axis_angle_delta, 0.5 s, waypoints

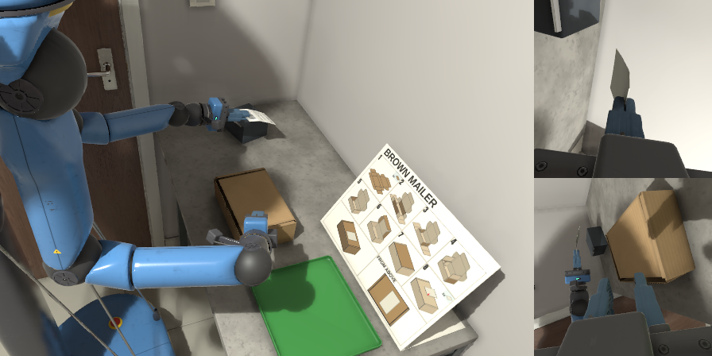R 447 -164 973, 46 76 -45, -14 -44 -89, 28. L 610 272 965, 98 -4 -21, 21 2 98, 0. Base. Camera 96 -755 1726, 39 64 -66, 89 -45 9

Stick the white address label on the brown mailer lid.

right position: 1.8 -0.3 0.5; rotation: -0.78 -0.38 0.50 47.4
left position: -3.7 -10.2 1.3; rotation: -0.19 -0.84 -0.50 4.9; gripper: 0.0
base: 0.0 0.0 0.0
